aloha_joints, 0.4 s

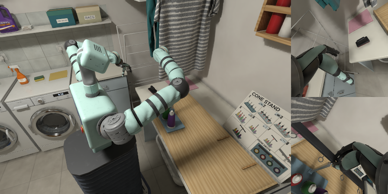R joints 108 31 -70 83 109 -118 125, 534 14 339, 0 1 -100, 97 -24 0, 16, tips 14 24 104, 21 53 106, 6 54 105. L joints 28 127 -37 129 88 -47 79, 382 443 227, 0 0 -100, -94 -34 1, 81, tips 13 10 103, 18 -89 104, 3 -90 105. Torso joints 298. Base. Camera -52 -673 861, 38 70 -60, 86 -51 -6
[0.494, 2.209, -0.649, 2.243, 1.541, -0.819, 1.373, 1.00, 0.013, 0.010, 0.103, 0.018, -0.089, 0.104, 0.003, -0.090, 0.105, 1.885, 0.541, -1.222, 1.443, 1.897, -2.060, 2.190, 0.20, 0.014, 0.024, 0.104, 0.021, 0.053, 0.106, 0.006, 0.054, 0.105, 0.298, 0.000, 0.000, 0.000]

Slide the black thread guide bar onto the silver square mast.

[0.494, 2.209, -0.649, 2.244, 1.541, -0.820, 1.374, 1.00, 0.013, 0.010, 0.103, 0.018, -0.089, 0.104, 0.003, -0.089, 0.105, 1.864, 0.545, -1.223, 1.473, 1.857, -2.041, 2.179, 0.02, 0.015, 0.045, 0.097, 0.019, 0.042, 0.102, 0.005, 0.045, 0.101, 0.298, 0.000, 0.000, -0.001]
